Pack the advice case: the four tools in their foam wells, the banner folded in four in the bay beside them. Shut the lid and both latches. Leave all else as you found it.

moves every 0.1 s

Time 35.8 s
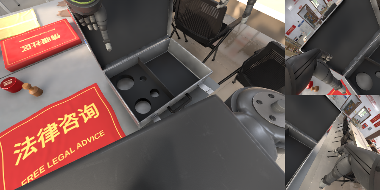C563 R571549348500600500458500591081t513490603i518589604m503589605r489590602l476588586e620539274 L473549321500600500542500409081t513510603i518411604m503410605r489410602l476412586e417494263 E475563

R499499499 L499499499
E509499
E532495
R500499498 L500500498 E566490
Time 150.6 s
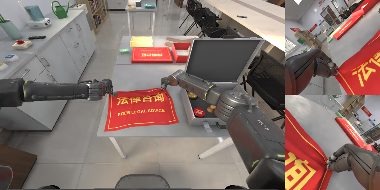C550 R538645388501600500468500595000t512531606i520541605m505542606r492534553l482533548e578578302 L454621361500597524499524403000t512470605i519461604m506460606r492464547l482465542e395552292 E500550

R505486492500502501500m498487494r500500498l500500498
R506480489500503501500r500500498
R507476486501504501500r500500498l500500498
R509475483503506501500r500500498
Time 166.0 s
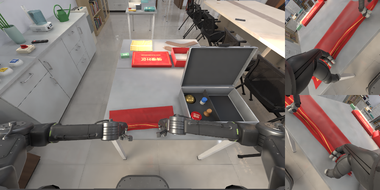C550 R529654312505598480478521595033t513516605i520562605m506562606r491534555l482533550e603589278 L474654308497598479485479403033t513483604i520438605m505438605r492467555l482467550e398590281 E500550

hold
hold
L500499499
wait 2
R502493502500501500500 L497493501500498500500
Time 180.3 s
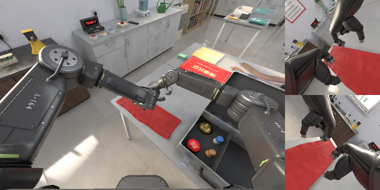C550 R516632360500600500406500535045t512511605i520568605m506569606r491534555l482533550e587576299 L498632341500600500542500409046t513490604i520432605m505432605r492467555l482467550e446546312 E500550

R500505499 L500506499
R499513499500499500500 L500513498500499500500
R500522499 L501523498
R500529500500498500500 L501530498500498500500
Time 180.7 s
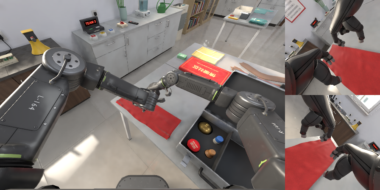C550 R516635360500600500406500535045t512511605i520568605m506569606r491534555l482533550e586577299 L499635341500600500543500410046t513490604i520432605m505432605r492467555l482467550e446549312 E500550

R499533499 L501535498
R498535499501498500500 L500537497500498500500e512526499
R498536499 L500537497
R499536500501498500500 L501536498501498500500
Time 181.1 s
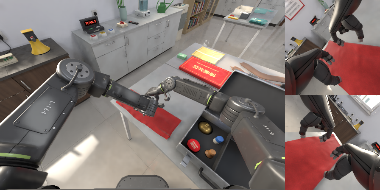C550 R515646360500600500406500533045t512511605i520568605m506569606r491534555l482533550e582583298 L499646341500600500545500411046t513490604i520432605m505432605r492467555l482467550e450557312 E500550

R500530500 L500529499
R500523499e487509500 L500522498
R500513499 L499513498
hold
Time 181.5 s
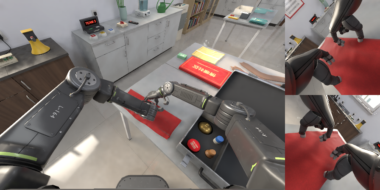C550 R515654360499600500405499532045t512511605i520568605m506569606r491534555l482533550e578586297 L499654341500600500546501411046t513490604i520432605m505432605r492467555l482467550e452563311 E500550

hold
hold
L500500499
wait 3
R499499499
R498499499
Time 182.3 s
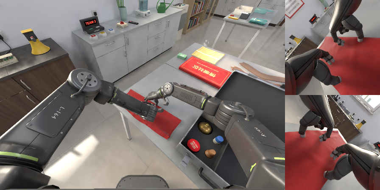C550 R515655360500600500405500532045t512511605i520568605m506569606r491534555l482533550e578587297 L499655340500600501546501411046t513490604i520432605m505432605r492467555l482467550e452564311 E500550

hold
hold
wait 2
R500501499 L499501499
R500503499 L499503499
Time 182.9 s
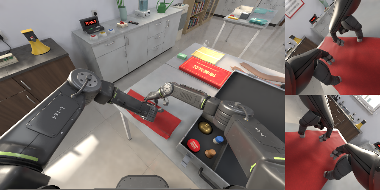C550 R515655360500600500405500532045t512511605i520568605m506569606r491534555l482533550e578587298 L499656340500600501546501411046t513490604i520432605m505432605r492467555l482467550e452564311 E500550

R500504499 L499504499
R499503499 L500504499
R500503499 L500503499
R500502499 L500503499
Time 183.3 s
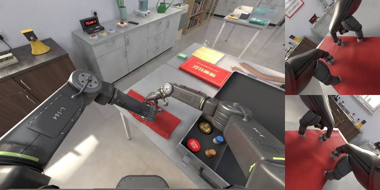C550 R515656360500600500405499532045t512510605i520568605m506569605r491534555l482533550e577588298 L499657341500600501546501411046t513490604i520432605m505432605r492467555l482467550e453565311 E500550

R500503499
L499502499m501500500
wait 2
L500502499500500500500
Lm500499501
hold
Rt501500500i500501500m499500500
Rt500504500i500497500m500497500 Lt500497500i500503500m500503500
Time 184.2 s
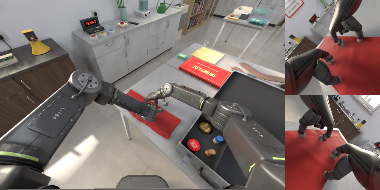C550 R515657361500600500405500532046t512510604i520568605m505569605r491534555l482533550e577588298 L499657341500600501546501411045t513490604i520432605m505431605r492467555l482467550e453565312 E500550

R500502499t500506500i500495500m500495500 Lt500495500i500505500m500505500
R500501499 L499501499i500505500
Ri500495500m500495500 Lt500495500i500505500m500505500
Rt500505500i500495500m500495500 Li500504500m500505500
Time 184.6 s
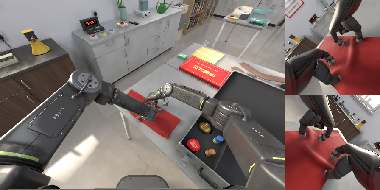C550 R515656361500600500405500532038t512513605i520564605m506564605r491534555l482533550e577588298 L499657341500600501546500411038t512487604i520437605m506435605r492467555l482467550e452565312 E500550

Ri500494500m500495500 L499502499t500496500i500504500m500505500
Rt500505500i499494500m500495500 Lt500496500i500504500m500505500
Rt500505500i499494500m500495500 L499501499t500496500i500504500m500505500
Rt501505500i499493500m500495500 Lt500495500i500504500m499505500
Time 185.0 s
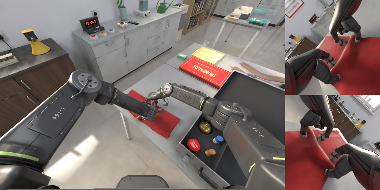C550 R515656361500600500405500532029t512517605i520559606m506558605r491534555l482533550e577588298 L499656341500600501546500411031t512484604i520442605m506440605r492467555l482467550e452565311 E500550

Rt501506500i500493500m500495500 Li500504500m499505500
Rt500506500i500492499m500495500 Lt500495500i500504500m500505500
Rt500506500i499491499m500495500 Lt500495500i500504500m500505500
R500502499500500499500t500506500i499492499m500495500 Lt500495500i500504500m500505500
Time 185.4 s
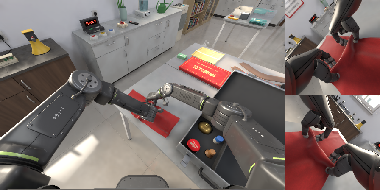C550 R515656361499600500405499532018t512522605i521553606m506552605r491534555l482533550e577588298 L499656341500600501546500411022t512480605i520447605m506445605r492467555l482467550e452565311 E500550

Rt500506500i499493500m500495500 Lt500495500i500504500m500506500
R500502499t500507500i500493500m500495500 Lt500495500i500504500m500506500
Rt500507499i500492499m500495500 Lt500495500i500504500m500506500
Rt500507499i499491498m500495500 Lt500495500i500505500m500506500
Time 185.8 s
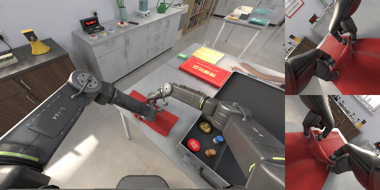C550 R515656361500600500405500532005t512529605i521547607m506546606r491534555l482533550e577588298 L499656341500600501546501411011t512475605i520451605m506452606r492467555l482467550e452565311 E500550

Rt500506500i499491498m500494500 Lt500494500i500505500m500506500
Rt500506500i499495499m500494500 Lt500494500i500505500m499506500
Rt501504499i498495499m499497499 Lt500494500i499505500m499507500
Rt501515495i497491497m499492496r500500499l501500499 Lt500493500i499506499m499507499
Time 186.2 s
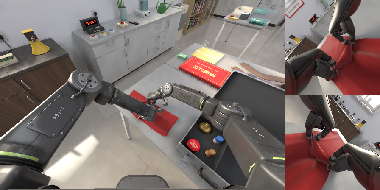C550 R515656361500600500405500532001t512530606i521543606m506543607r491534555l482533550e577588298 L499656341500600501546501411002t512471605i521456606m505457607r492467555l482467550e452565312 E500550

Rt502523491i495487495m498489494r500500498l501500498 Lt500492499i499506498m500502498
Rt503527489i495486494m498486493 Li499504499m500505498
R501502499i495486494r500500498l501500498 Lt502484494i497508497m499509495r500499499l500500499
Rr500500498l501500498 Lt502477491i496511496m498514494r500500497l500500498
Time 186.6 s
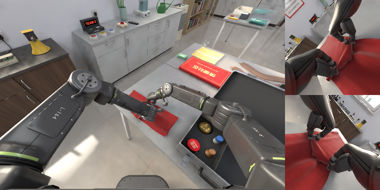C550 R515656361500600500405500532000t511530606i518542605m505543606r491534553l482533548e577588298 L499656341500600501546501411001t512470606i521456606m506457607r492467555l482467550e452565312 E500550

Rr500500498 Lt503474488i495514494m497515492
Rr500500498l500500498 Ll501500498
Rr500500498l500500498 Lt503473489r500500498l501500498
Rr500500498 Li494510496r500500498
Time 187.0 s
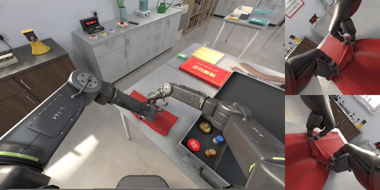C550 R515656361500600500405500532000t512530606i521541605m505543607r492534550l482533545e577588298 L499656341500600501546501411000t513471606i522460605m507458607r492467552l483467547e453565312 E500550

Rr500501498l500501498 Lr500500498l500500498
Rr500501498 Lr500500498l500500498
R502501500 Li495512495r500500498
Rr500501499l500501499 L499501498r499499498l500499498
R501500500r500501499
Li494511495
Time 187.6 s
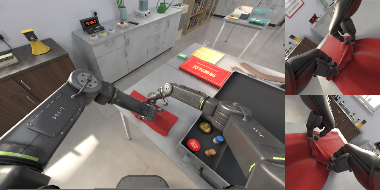C550 R515656360500600500405500532000t512530606i521541605m505543607r492536547l482535543e577588298 L499656341500600501546501411000t513470606i522459605m507458607r492466548l482466544e452565311 E500550

Lr500499499l500499499
hold
L499500498i500513494r500499499
Lr500499499
hold
Lt503471488r500499500
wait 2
R502496499 L499497500
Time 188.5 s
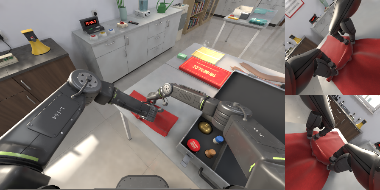C550 R515656360500600500405500532000t512530606i521541605m505543607r492536547l482535543e577588298 L499656341500600501546501411000t512471606i517459605m507459607r492464547l482465543e452564311 E500550

R502492498 L500493501499500500500
R501485498 L500487501
R501480497 L500482500
R500477498 L500478500
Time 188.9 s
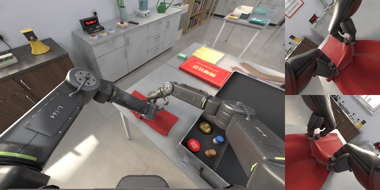C550 R515653360500600500405500532000t512530606i521541605m505543607r492536547l482535543e579586297 L499653341500600500546500411000t512471606i517459605m507459607r492464547l482465543e451562311 E500550

R500476498 L500476499
R500476498 L500476499e497483502
R499476498 L500476500
R500476498 L500476500
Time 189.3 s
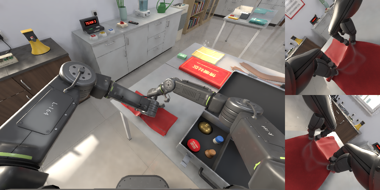C550 R515646360500600500405500532000t512530606i521541605m505543607r492536547l482535543e582583298 L500646341500600500546500411000t512471606i517459605m507459607r492464547l482465543e450557312 E500550

R499475498 L500476500
R499476499 L500476500
R499476500 L499477500
R499480500 L500481499
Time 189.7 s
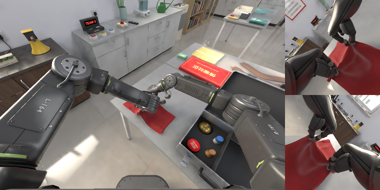C550 R515638360500600500405500532000t512530606i521540605m505543607r492536547l482535543e584579298 L500638342500600500546500411000t512471606i517459605m507459607r492464547l482465543e448552312 E500550

R499485499 L499485499
hold
hold
hold
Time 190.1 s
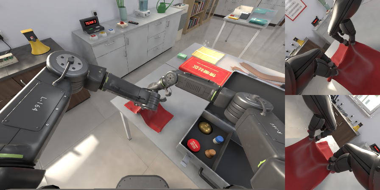C550 R515634360500600500405500532000t512530606i521540605m505543607r492536547l482535543e585578299 L500635342500600500546500411000t512471606i517459605m507459607r492464547l482465543e447550312 E500550

hold
hold
R500493499e499494503 L500493499e503491499
R500487498 L499487499e503483499
R500479499 L499478499e505476499
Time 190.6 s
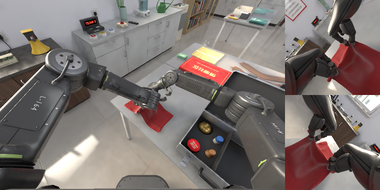C550 R515633360500600500405500532000t512530606i521540605m505543607r492536547l482535543e586576299 L500633342500600500546500411000t512471606i517459605m507459607r492464547l482465543e448548312 E500550

R499473499 L499472500e502473498
R499468498 L499468500e502467496
R500467498 L498468499e502467495
R500466497 L498466499e500468494
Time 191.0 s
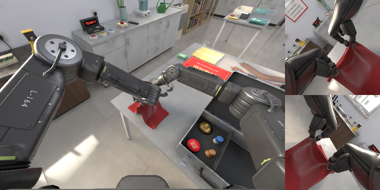C550 R515624359500600500405500532000t512530606i521540605m505543607r492536547l482535543e587572300 L500624342500600500546500411000t512471606i517459605m507459607r492464547l482465543e448538311 E500550

R499465497 L499465499e497472494
R498466497500501500500 L499465499500501500500e494475494
R499466497 L499466499500502500500e496473492
R499467496500502500500 L497467499500502500500e498469490
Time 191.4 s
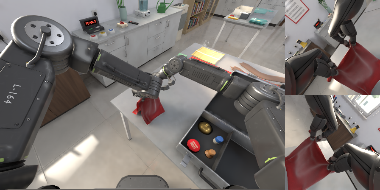C550 R515614359500600500405500532000t512530606i521540605m505543607r492536547l482535543e589567300 L499614342500600500545500411000t512471606i517459605m507459607r492464547l482465543e447529309 E500550

R500467496500503500500 L497468498500503500500e496471490
R499467494500505500500 L496468497500505500500e491474490
R499466493500508500500 L495468497500508500500
R499467491499511500500 L494468496500511500500
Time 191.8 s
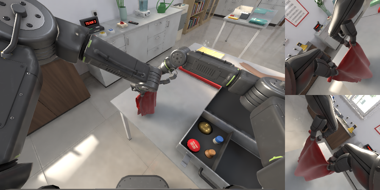C550 R515604358500600500407500537000t512530606i521540605m505543607r492536547l482535543e591562300 L498604342500600500541500409000t512471606i517459605m507459607r492464547l482465543e445520306 E500550

R499467489500513500500 L492468495500513500500
R499470486500514500500 L492470494500514500500
R499472484500514500500 L492473494500515500500
R499474483500515500500 L492475494500515500500
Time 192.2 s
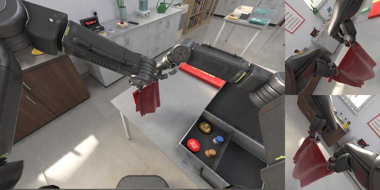C550 R515594354500600500414500550000t512530606i521540605m505543607r492536547l482535543e594557299 L496594340500600500527500404000t512471606i517459605m507459607r492464547l482465543e437514303 E500550

R499476483500515500500 L492477493500515500500
R499478482500515500500 L492478492499515500500e477489488
R498480481499515500500 L492481491499515500500
R498482480500515500500 L492483491500515500500e475497490
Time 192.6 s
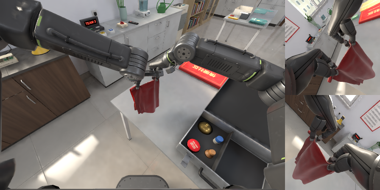C550 R515587349500600500423500564000t511530606i520540605m505543607r492536547l482535543e597553297 L494587338500600500511500401000t512471606i517459605m507459607r492464547l482465543e429511299 E500550

R498485480500515500500 L492485492500515500500e474501492
R497487479500515500500 L492487491500515500500
R497490479500515500500 L493489491500515500500
R497491479500515500500e499489500 L493490490500515500500
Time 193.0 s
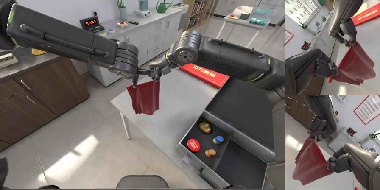C550 R514583343500600500435500576000t511530606i520540605m505543607r492536547l482535543e598550296 L492583336500600500494500400000t512471606i517459605m507459607r492464547l482465543e422511296 E500550

R497492480500515500500e499484500 L494491491500515500500
R496494480499515500500e499479500 L494492492500515500500
R496495481499515500500e495476501 L494493492500515500500
R496496480500515500500e493474501 L494495492500515500500
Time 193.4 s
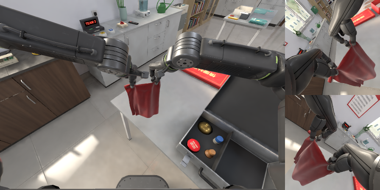C550 R513581337500600500448500586000t511530606i520540605m505543607r492536547l482535543e598545296 L490581334500600500478500402000t512471606i517459605m507459607r492464547l482465543e415511293 E500550

R496496481500514500500e492475501 L495496493500515499500
R496497484500512500500e493478501 L496498494500512500500
R497498489500509500500e493482501 L497499496500509500500
R499499493 L498499497
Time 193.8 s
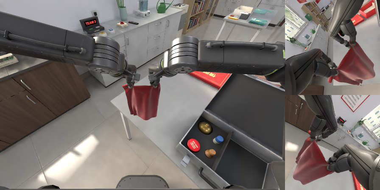C550 R512580332500600500461500592000t511530606i520539605m505543607r492536547l482535543e596537297 L489580332500600500464500407000t512471606i517459605m507459607r492464547l482465543e411512291 E500550

hold
hold
hold
hold
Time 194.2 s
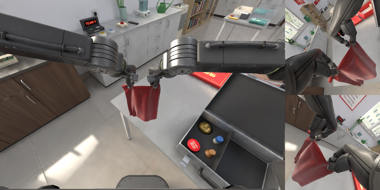C550 R512580331500600500463500593000t511530606i520539605m505543607r492536547l482535543e596536296 L488580332500600500462500407000t512471606i517459605m507459607r492464547l482465543e410512291 E500550

hold
hold
R500499499
hold
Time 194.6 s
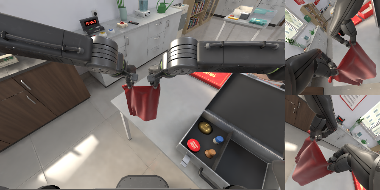C550 R512580331500600500463500593000t511530606i520539605m505543607r492536547l482535543e596536296 L488580332500600500462500407000t512471606i517459605m507459607r492464547l482465543e410512291 E500550

L500500499500501500500
hold
hold
hold
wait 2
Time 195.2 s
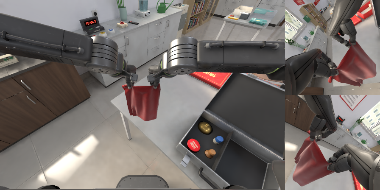C550 R512580331500600500463500593000t510530606i520539605m505543607r492536547l482535543e596536296 L488580332500600500462500408000t512471606i517459605m507459607r492464547l482465543e410512291 E500550

hold
hold
hold
hold
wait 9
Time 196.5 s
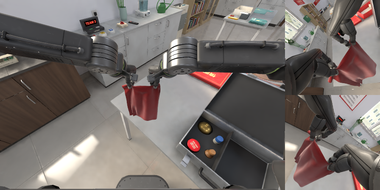C550 R512580331500600500463500593000t510530606i520539605m505543607r492536547l482535543e596536296 L488580332500600500462500408000t512471606i517459605m507459607r492464547l482465543e410512291 E500550

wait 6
B499499498
B496497490
B492493478
R502499497500500500500 L502498497 B487490466
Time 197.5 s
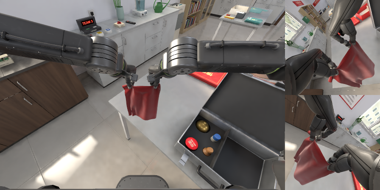C550 R512580331500600500463500593000t510530606i520539605m505543607r492536547l482535543e597536296 L489580332500600500462500408000t512471606i517459605m507459607r492464547l482465543e411512290 E500550

B483487455
B479484446
B476481438
B473480431
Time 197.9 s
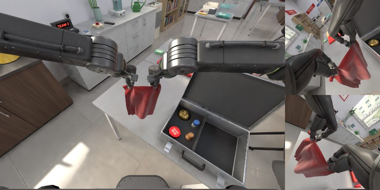C550 R512580331500600500463500593000t510530606i520539604m505543607r492536547l482535543e596536296 L488580332500600500462500408000t513471606i517459605m507459607r492464547l482465543e410512290 E500550

B471479426
B470478422
B469477421
B469478422
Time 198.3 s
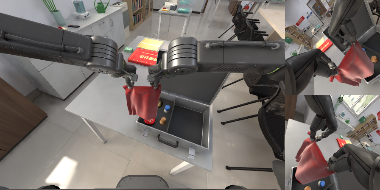C550 R512580331500600500463500593000t510530606i520539604m505543607r492536547l482535543e596536296 L488580332500600500462500408000t513471606i517459605m507459607r492464547l482465543e410512291 E500550

B470478424
B472479428
B474481434
B477483441
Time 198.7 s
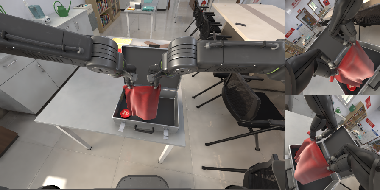C550 R511580331500600500463500593000t510530606i520539604m505543607r492536547l482535543e595536297 L488580332500600500462500408000t513471606i517459605m507459606r492464547l482465543e409512291 E500550

B481485450
B485488460
B489492471
B494495482
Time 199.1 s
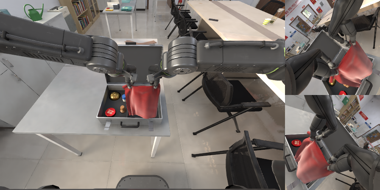C550 R511580332500600500463500593000t510530606i520539604m505543607r492536547l482535543e595536297 L488580332500600500462500408000t513471606i517459605m507459606r492464547l482465543e409512291 E500550

hold
hold
hold
hold
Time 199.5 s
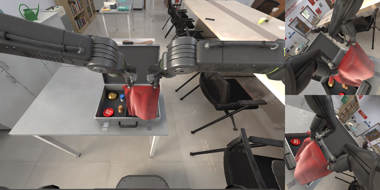C550 R512580331500600500463500593000t509530606i520539604m505543607r492536547l482535543e596536296 L488580332500600500462500408000t513471606i517459605m507459606r492464547l482465543e410512291 E500550

hold
hold
hold
hold
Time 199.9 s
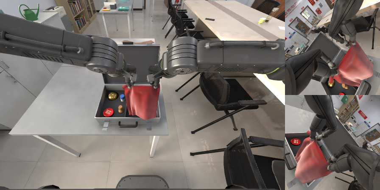C550 R512580331500600500463500593000t509530605i520539604m505543607r492536547l482535543e596536297 L488580332500600500462500408000t513471606i517459605m507459606r492464547l482465543e410512291 E500550

hold
hold
hold
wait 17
R500499503 L501499503
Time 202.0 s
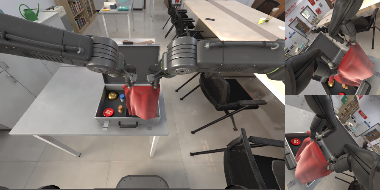C550 R512580331500600500463500593000t509530605i520539604m505543607r492536547l482535543e596536296 L488580332500600500462500408000t513471606i517459605m507459606r492464547l482465543e410512291 E500550

R501499507e497495500 L502499507
R502500513e497491499 L502500513
R503501518500501500500e497492500 L502501517
R503502520 L502503520
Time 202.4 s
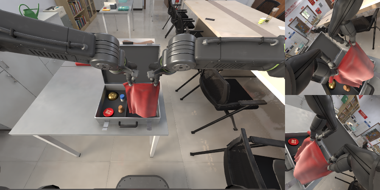C550 R512580336500600500463500593000t509530605i520538604m505543607r492536547l482535543e595534296 L489580336500600500462500408000t513471606i517459605m507459606r492464547l482465543e411513292 E500550

R502504521 L502504521501501500500
R502508519500501500500 L502509520
R501512517 L501512517
R501516514 L500517513
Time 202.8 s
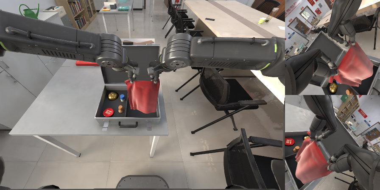C550 R513583342500600499464501593000t509530605i520538604m505543607r492536547l482535543e594535297 L490583343500600500461500408000t513471606i517459605m507459606r492464547l482465543e413516295 E500550

R500519510 L499519509
R500521505 L499521505
R501522500 L499522501
R501523496 L500522497e502510506
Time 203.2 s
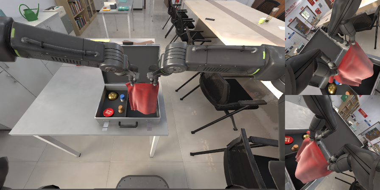C550 R513590344500600499464501593000t509530605i520538604m505543607r492536547l482535543e593539298 L490590345500600500461500408000t513471606i517459605m507459606r492464547l482465543e414519297 E500550

R501523494 L500523494e502510506
R500523492 L500523491e502511506
R499522491 L500523490e501512506
R499521489 L500521489e500511505
